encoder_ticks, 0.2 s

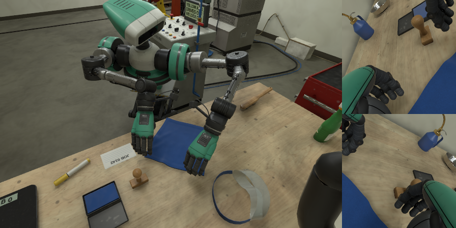R joints 116 -12 -89 60 -114 76 -116, 585 209 67, 5 0 -100, 98 20 5, 48, tips 15 15 125, 21 78 125, 4 78 125, -12 79 122, -27 80 109. L joints -30 111 45 87 116 -51 -16, 604 384 52, 4 -2 -100, -91 42 -5, 41, tips 15 -20 124, 21 -75 125, 4 -77 125, -12 -77 122, -28 -78 109. Torso joints 156. Camera 991 409 624, -72 -20 -67, -27 96 -1
3371,1911,1038,2729,751,2912,723,48,15,15,125,21,78,125,4,78,125,-12,79,122,-27,80,109,1703,3314,2558,3041,3363,1470,1861,41,15,-20,124,21,-75,125,4,-77,125,-12,-77,122,-28,-78,109,156

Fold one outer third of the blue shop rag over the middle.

3343,1903,1013,2731,727,2882,748,43,15,17,125,21,75,125,4,75,125,-12,75,122,-27,78,109,1692,3305,2548,3046,3352,1495,1866,36,15,-23,124,21,-73,125,4,-77,125,-12,-75,122,-28,-78,109,156
